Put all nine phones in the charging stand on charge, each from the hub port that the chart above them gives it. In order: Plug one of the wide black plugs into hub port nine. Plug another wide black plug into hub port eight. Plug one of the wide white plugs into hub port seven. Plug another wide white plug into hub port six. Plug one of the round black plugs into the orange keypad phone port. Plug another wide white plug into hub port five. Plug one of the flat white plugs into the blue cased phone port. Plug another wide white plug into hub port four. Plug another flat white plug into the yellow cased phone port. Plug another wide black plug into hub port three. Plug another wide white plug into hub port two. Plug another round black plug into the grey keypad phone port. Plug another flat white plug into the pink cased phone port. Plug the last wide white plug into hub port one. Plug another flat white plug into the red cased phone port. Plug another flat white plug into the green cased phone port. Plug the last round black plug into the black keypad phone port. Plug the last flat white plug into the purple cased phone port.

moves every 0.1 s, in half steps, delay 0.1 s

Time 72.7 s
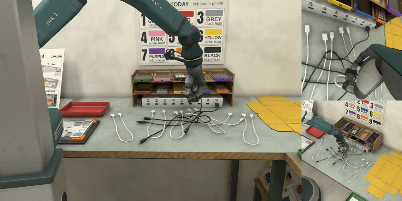C516 R536566471477591467567540563005t518533606i518560608m507545563e463464431

R513502521517526491500
R513504521517526491500
R515504522517526491500
R515506522518526492500i502490495
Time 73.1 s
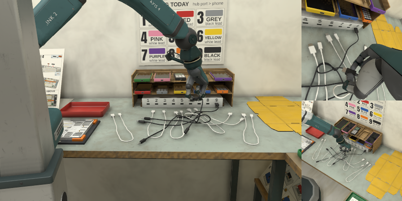C516 R539567476478596483581528551005t518533606i518560608m507545563e462464431

R513508521518526492500
R515508519520526494500
R518508522521524492500
R518510522521524492500
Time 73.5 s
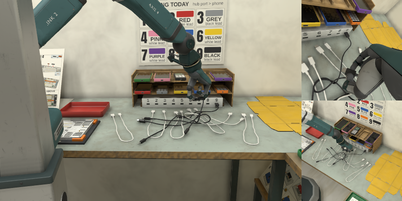C516 R542569482482598500591517537005t518533606i518560608m507545563e462464432

R518510522522524494500t501511494i502489493
R518510522522524494500t501509496i502490495
R519514523522522494500
R521516525524522495500t500508496i502491495
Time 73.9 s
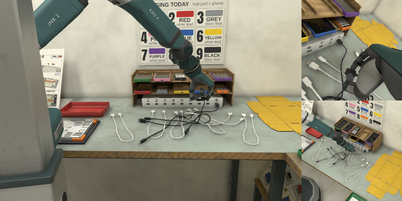C516 R547571487488598518597508522005t518533606i518560608m507545563e463466433

R521516525524522495500t500510495i502490494
R522516523525522496500t501512494i502488492
R525518526525520496500t501513493i502487491
R526522530525518496500t501512494i502488493
